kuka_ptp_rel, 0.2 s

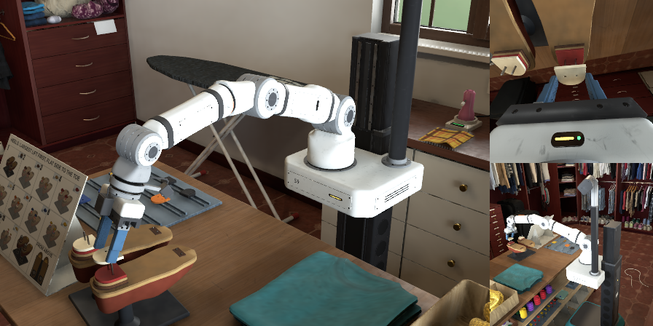R joints -9 63 34 -8 59 18, 891 101 210, 42 -6 -91, 12 99 -1, 52. Torso joints 505. Base. Camera 1305 980 806, -61 -68 -41, -74 68 -2

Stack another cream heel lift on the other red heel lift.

PTP_REL {A1 0.02, A2 -0.15, A3 0.46, A4 -0.02, A5 -0.31, A6 0.03}
GRIP(42.1)
